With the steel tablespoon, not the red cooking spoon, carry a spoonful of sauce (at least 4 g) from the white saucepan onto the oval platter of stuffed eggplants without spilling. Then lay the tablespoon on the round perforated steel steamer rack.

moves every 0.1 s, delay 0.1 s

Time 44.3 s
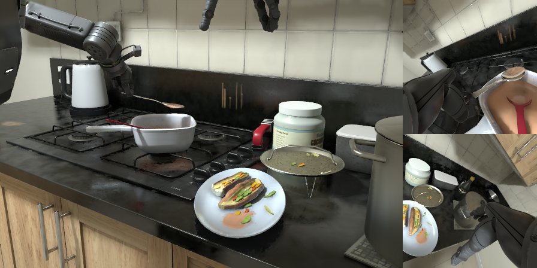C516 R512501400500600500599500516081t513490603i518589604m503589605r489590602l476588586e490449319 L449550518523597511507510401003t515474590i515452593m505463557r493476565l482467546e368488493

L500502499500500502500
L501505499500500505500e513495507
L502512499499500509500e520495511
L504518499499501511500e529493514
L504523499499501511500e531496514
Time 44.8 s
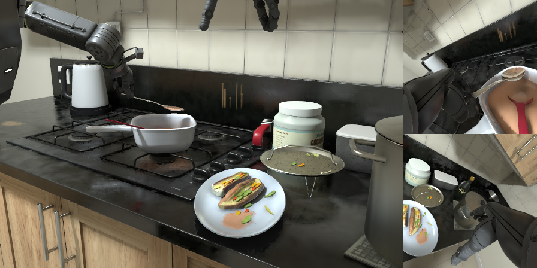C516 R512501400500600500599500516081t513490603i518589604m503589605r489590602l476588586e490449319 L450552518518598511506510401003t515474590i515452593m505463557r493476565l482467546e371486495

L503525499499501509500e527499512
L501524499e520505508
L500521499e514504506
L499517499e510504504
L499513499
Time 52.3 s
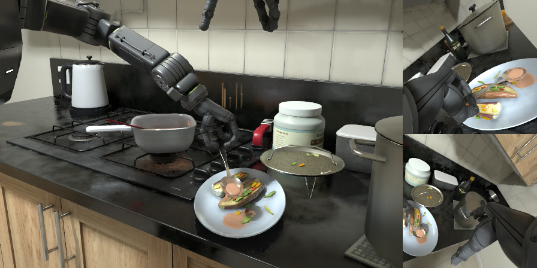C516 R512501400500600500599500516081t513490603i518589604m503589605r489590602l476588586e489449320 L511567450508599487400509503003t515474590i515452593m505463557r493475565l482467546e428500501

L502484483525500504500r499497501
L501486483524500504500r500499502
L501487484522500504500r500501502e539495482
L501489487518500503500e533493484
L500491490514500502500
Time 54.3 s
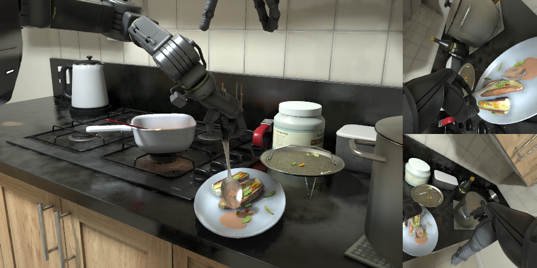C516 R512501400500600500599500516081t513490603i518589604m503589605r489590602l476588586e489449320 L512559443502594533400500505003t516474590i515452593m505463557r493475565l482467546e448498492

hold
hold
hold
hold
hold
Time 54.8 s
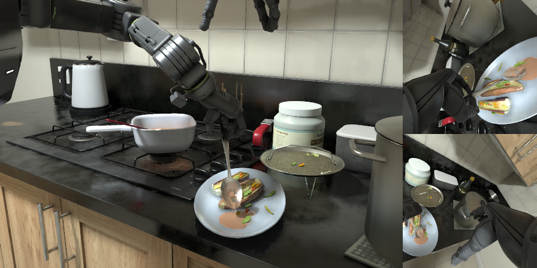C516 R512501400500600500599500516081t513490603i518589604m503589605r489590602l476588586e489449320 L512559443502594533400500505003t516474590i515452593m505463557r493475565l482467546e448498492

hold
hold
hold
hold
hold
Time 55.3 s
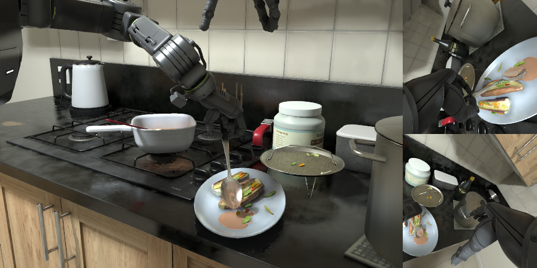C516 R512501400500600500599500516081t513490603i518589604m503589605r489590602l476588586e489449320 L512559443502594533400500505003t516474590i515452593m505463557r493475565l482467546e448498492

hold
hold
hold
hold
hold
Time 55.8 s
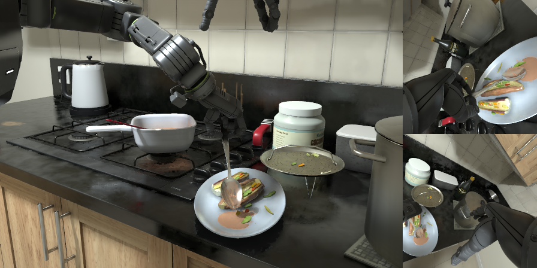C516 R512501400500600500599500516081t513490603i518589604m503589605r489590602l476588586e489449320 L512559443502594533400500505003t516474590i515452593m505463557r493475565l482467546e448498492

hold
hold
hold
hold
hold
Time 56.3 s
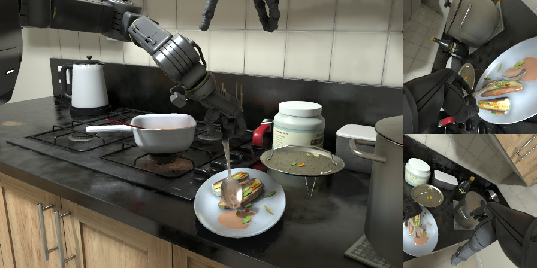C516 R512501400500600500599500516081t513490603i518589604m503589605r489590602l476588586e489449320 L512559443502594533400500505003t516474590i515452593m505463557r493475565l482467546e448498492

hold
hold
hold
hold
hold
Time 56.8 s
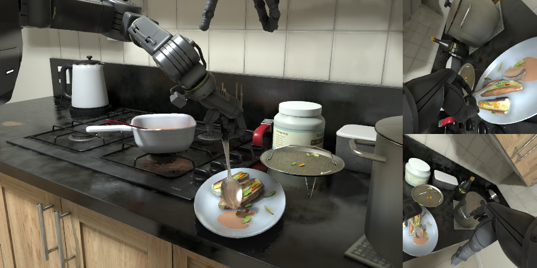C516 R512501400500600500599500516081t513490603i518589604m503589605r489590602l476588586e489449320 L512559443502594533400500505003t516474590i515452593m505463557r493475565l482467546e448498492

hold
hold
hold
hold
hold
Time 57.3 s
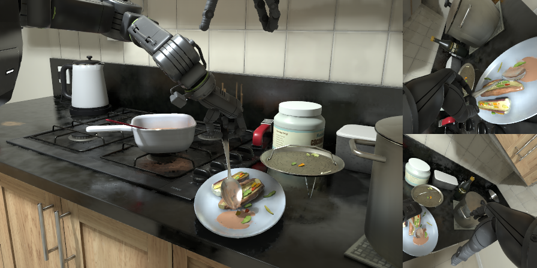C516 R512501400500600500599500516081t513490603i518589604m503589605r489590602l476588586e489449320 L512559443502594533400500505003t516474590i515452593m505463557r493475565l482467546e448498492

hold
hold
hold
hold
hold
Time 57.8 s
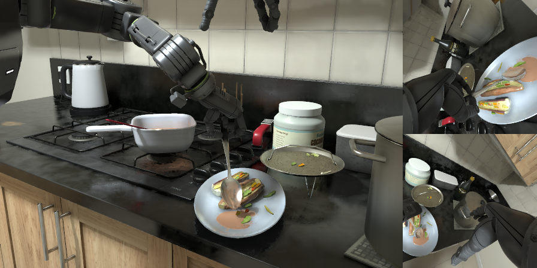C516 R512501400500600500599500516081t513490603i518589604m503589605r489590602l476588586e489449320 L512559443502594533400500505003t516474590i515452593m505463557r493475565l482467546e448498492

hold
hold
hold
hold
hold
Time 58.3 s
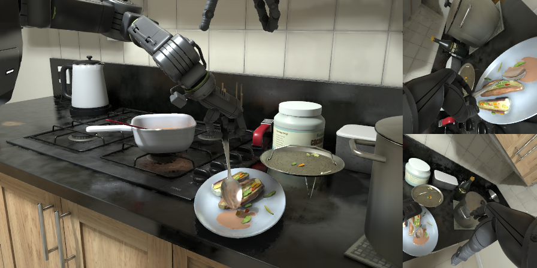C516 R512501400500600500599500516081t513490603i518589604m503589605r489590602l476588586e489449320 L512559443502594533400500505003t516474590i515452593m505463557r493475565l482467546e448498492

hold
L499499500499499500500
L498499501497499499500
L496500503493498498500
L495500505489496497500
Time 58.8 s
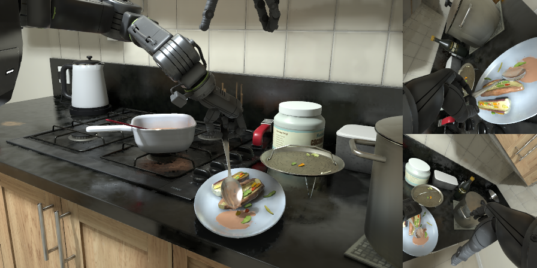C516 R512501400500600500599500516081t513490603i518589604m503589605r489590602l476588586e489449320 L512559443502595532400500504003t516474590i515452593m505463557r493475565l482467546e448498492

L493500507485495496500
L492500509482494495500
L491500510480493494500
L492500510479492493500
L491501510478492493500
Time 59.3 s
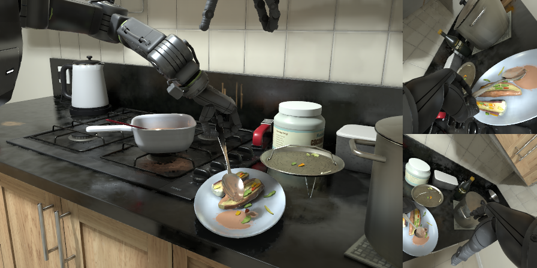C516 R512501400500600500599500516081t513490603i518589604m503589605r489590602l476588586e489449320 L509559446506599512400506496003t516474590i515452593m505463557r493475565l482467546e437499497

L491501510478492493500
L491501510478493493500
L491501511479492493500
L494501511480491494500
L498501511482490495500
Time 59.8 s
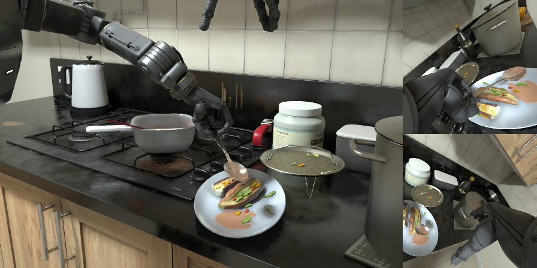C516 R512501400500600500599500516081t513490603i518589604m503589605r489590602l476588586e489449319 L507560449516597481402512482003t516474590i515452593m505463557r493475565l482467546e422500502

L505502512486488495500
L512502512489485496500
L519502513494481497500
L526501513497479499500e524506495
L530501514500477500500
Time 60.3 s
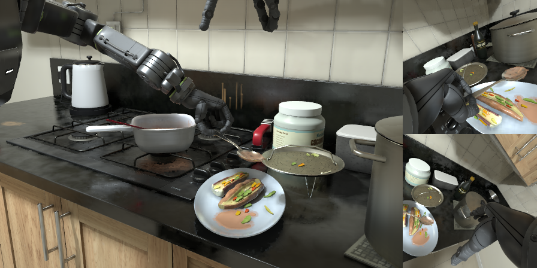C516 R512501400500600500599500516081t513490603i518589604m503589605r489590602l476588586e489449319 L510561454527590466409512461003t516474590i515452593m505463557r493475565l482467546e419501503

L533501514501477500500
L533501514502476500500
L532501514501477500500
L529500512501479501500
L524500509501482501500
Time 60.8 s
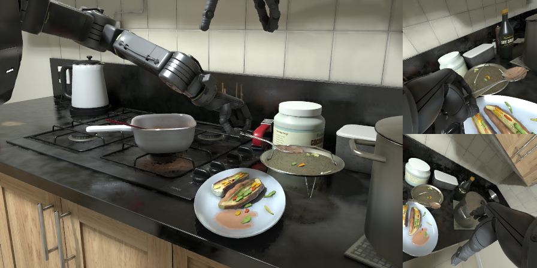C516 R512501400500600500599500516081t513490603i518589604m503589605r489590602l476588586e489449320 L524562461536590477426512433003t516474590i515452593m505463557r493475565l482467546e431505499

L518500506502487501500
L512499504502491500500
L506499502
hold
hold
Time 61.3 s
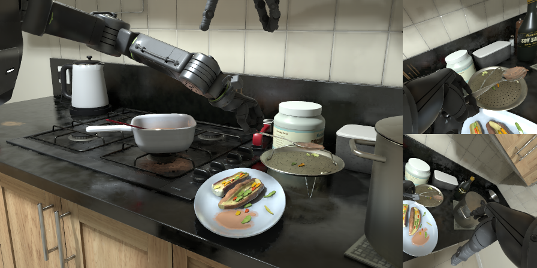C516 R512501400500600500599500516081t513490603i518589604m503589605r489590602l476588586e489449320 L532562465538591485440512421003t516474590i515452593m505463557r493475565l482467546e440507495

hold
hold
hold
hold
hold
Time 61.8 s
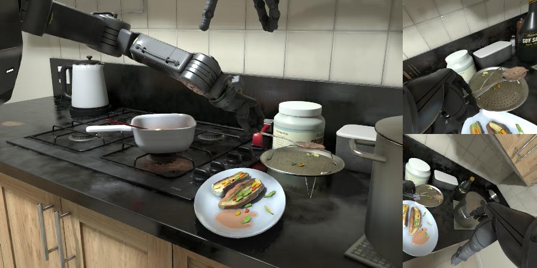C516 R512501400500600500599500516081t513490603i518589604m503589605r489590602l476588586e489449320 L532562465539591485440512421003t516474590i515452593m505463557r493475565l482467546e440507495

hold
hold
hold
hold
hold
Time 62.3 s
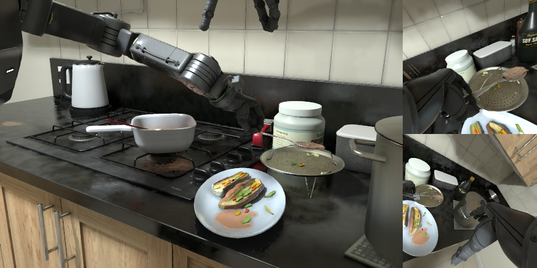C516 R512501400500600500599500516081t513490603i518589604m503589605r489590602l476588586e489449320 L532562465539591485440512421003t516474590i515452593m505463557r493475565l482467546e440507495

hold
hold
hold
hold
hold
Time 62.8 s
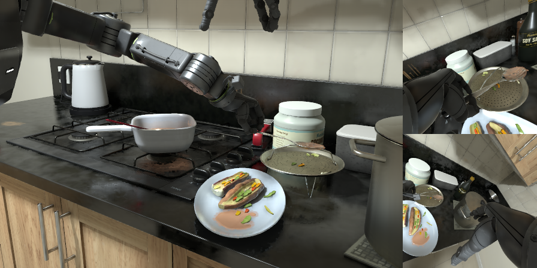C516 R512501400500600500599500516081t513490603i518589604m503589605r489590602l476588586e489449320 L532562465539591485440512421003t516474590i515452593m505463557r493475565l482467546e440507495

hold
L499502498500498499500
L499506498500497499500
L498513496500494499500
L498519495500492499500e511509492
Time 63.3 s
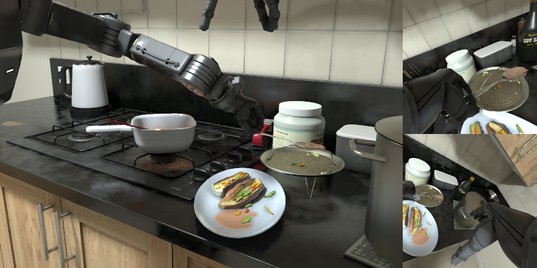C516 R512501400500600500599500516081t513490603i518589604m503589605r489590602l476588586e489449320 L532563465539591486442513420003t516474590i515452593m505463557r493475565l482467546e440508494

L498523494501491498500
L498525494501490498500
L498524495500492497500
L498522496499494496500
L498518498499497496500
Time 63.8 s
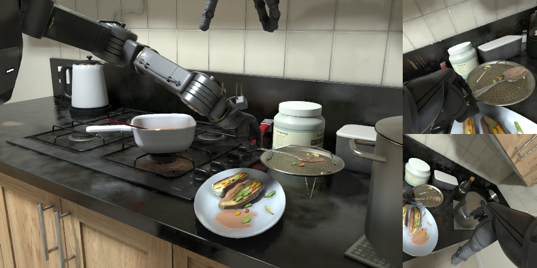C516 R512501400500600500599500516081t513490603i518589604m503589605r489590602l476588586e489449320 L532573463543590491452514413003t516474590i515452593m505463557r493475565l482467546e444513491

L498514498499499496500
L498509499499500496500
L498506499
hold
hold
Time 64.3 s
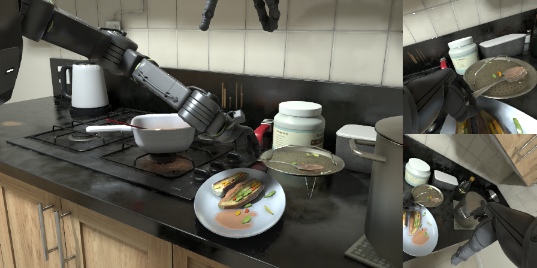C516 R512501400500600500599500516081t513490603i518589604m503589605r489590602l476588586e489449320 L531579463548587491455515412003t516474590i515452593m505463557r493475565l482467546e444517489

hold
Lt500495498i501505497
Lt500498499i500502499
Lt500501500i500499500
Lt500502500i500498500
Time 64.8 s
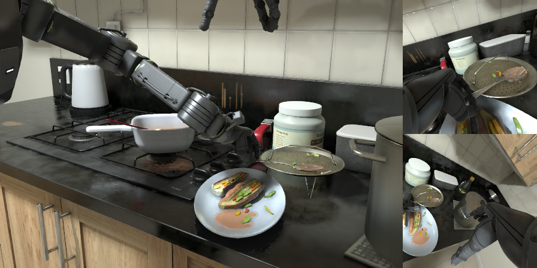C516 R512501400500600500599500516081t513490603i518589604m503589605r489590602l476588586e489449320 L531579463548587491455515412003t515474590i515452593m505463557r493475565l482467546e444517489

Lt500503500i500498500
Lt500504500i500496500m500500501r500499498
Lt499508501i499490499m500500503r499496494l500500502
Lt499506500m500500504r499494493l500501503
Lt499503500m500500504r499494493
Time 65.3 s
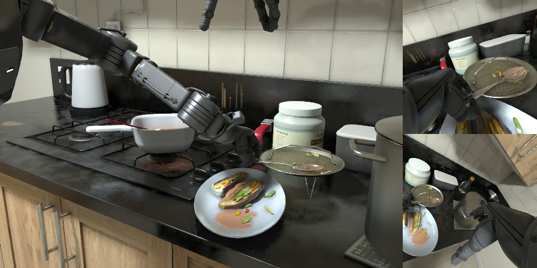C516 R512501400500600500599500516081t513490603i518589604m503589605r489590602l476588586e489449320 L531579463548587491455515412010t515478591i515447593m505464558r493473563l482467546e444517489

Lr500496497l500500502
Lr500498498
Lm500500501r500499499l500500501
hold
hold
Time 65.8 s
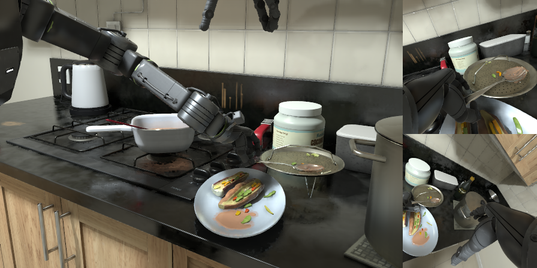C516 R512501400500600500599500516081t513490603i518589604m503589605r489590602l476588586e489449320 L531579463548587491455515412017t514481591i514440592m505464562r492467557l482467550e444517489

Lr500499499
L499498499
L499496499
L499492499
L498486499
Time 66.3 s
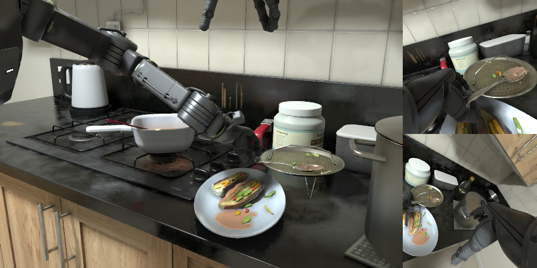C516 R512501400500600500599500516081t513490603i518589604m503589605r489590602l476588586e489449320 L531579463548587491455515412017t514481591i514440592m505464562r492466555l482467550e444517489

L496479500
L494472501501502502500e496484508
L491465501502504504500e493479511
L489459502503506506500e490475513
L488456503503507507500e488475513
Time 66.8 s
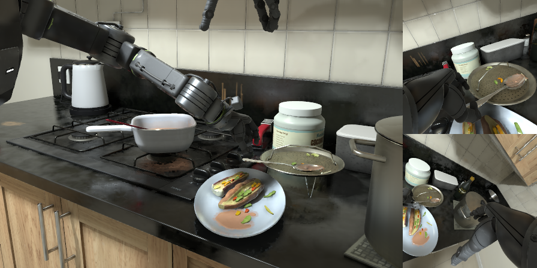C516 R512501400500600500599500516081t513490603i518589604m503589605r489590602l476588586e489449320 L530570464546588491453515413017t514481591i514440592m505464562r492466555l482467550e442512492

L488456503503508507500e487476512
L489462502503507507500
L492471501502506505500
L494481501501504504500
hold
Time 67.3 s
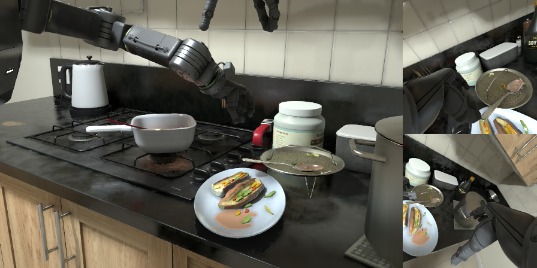C516 R512501400500600500599500516081t513490603i518589604m503589605r489590602l476588586e489449320 L525554465537592490444514419017t514481591i514440592m505464562r492466555l482467550e437503497

hold
hold
hold
hold
hold
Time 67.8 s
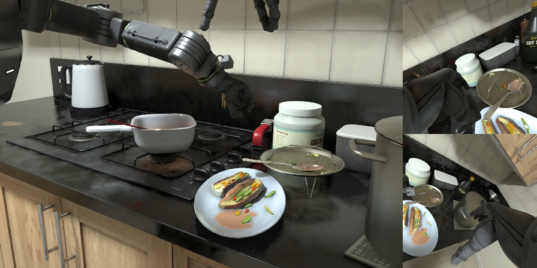C516 R512501400500600500599500516081t513490603i518589604m503589605r489590602l476588586e489449320 L524552466535593490442513420017t514481591i514440592m505464562r492466555l482467550e436502498

hold
hold
hold
hold
hold
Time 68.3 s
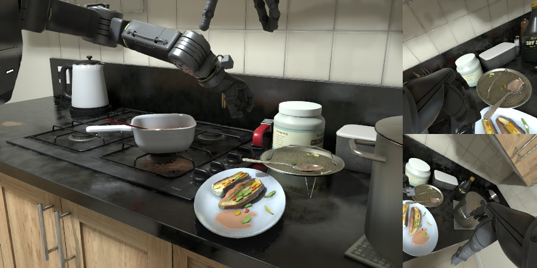C516 R512501400500600500599500516081t513490603i518589604m503589605r489590602l476588586e489449320 L524552466535593490442513420017t514481591i514440592m505464562r492466555l482467550e436502498

hold
hold
hold
hold
hold
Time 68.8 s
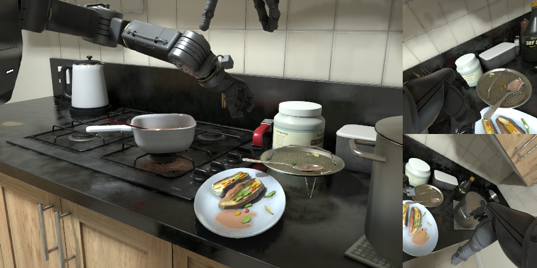C516 R512501400500600500599500516081t513490603i518589604m503589605r489590602l476588586e489449320 L524552465535593490442513420017t514481591i514440592m505464562r492466555l482467550e436502498

hold
hold
hold
hold
hold
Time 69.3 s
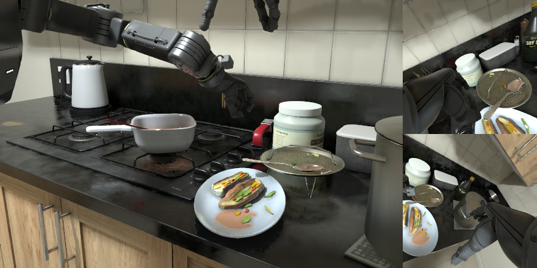C516 R512501400500600500599500516081t513490603i518589604m503589605r489590602l476588586e489449320 L524552465535593490442513420017t514481591i514440592m505464562r492466555l482467550e436502498

done
